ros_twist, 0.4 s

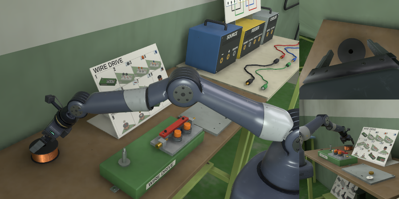R 762 434 75, 59 36 -72, 53 -85 0, 110. Base. Camera -40 824 719, 55 -67 -49, -76 -65 4

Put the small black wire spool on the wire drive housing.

twist: {linear: {x: -0.001, y: 0.001, z: -0.012}, angular: {x: 0.00, y: -0.01, z: 0.00}}
gripper: {position: 0.110}
cmd_vel: {linear: {x: 0.000, y: 0.000}, angular: {z: 0.000}}
